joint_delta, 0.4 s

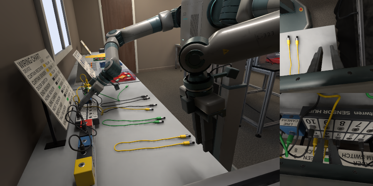R joints 77 15 -108 94 26 -77 106, 732 -37 83, 72 -10 -68, 14 99 0, 13. L joints 101 86 -120 122 86 -81 36, 359 498 128, -17 0 -99, 0 100 0, 24. Torso joints 799. Base. Camera 624 841 447, -22 -90 -36, -96 26 -6

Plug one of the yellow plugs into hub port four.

R499501503497508505492487 L500498500498501499500500 B500500500
